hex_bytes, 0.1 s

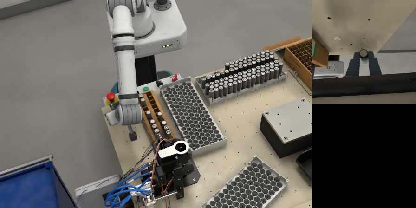R -255 1109 918, -35 70 62, -87 0 -50, 17. Camera 1144, -7 76 65, 100 9 0

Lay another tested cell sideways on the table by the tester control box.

80A80881B800800800FFA
